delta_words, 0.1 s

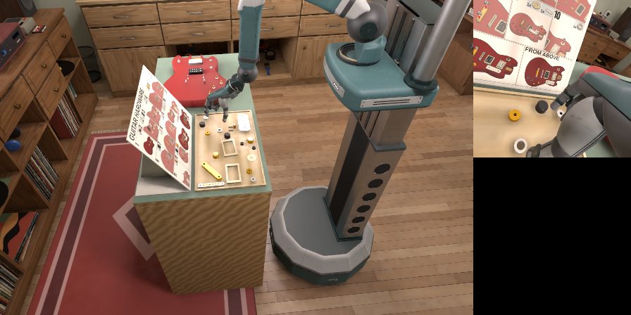R -103 800 1007, -11 97 -20, -89 0 46, 43, tips 15 7 125, 15 87 126, 6 44 74. Base. Camera 1728, -2 72 69, 100 2 0

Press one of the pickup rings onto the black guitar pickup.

R right 12 down 4 near 31 tipaway 4 ccw 9 tipright 2 open 1t500500500i500500500m500500500 B500500500
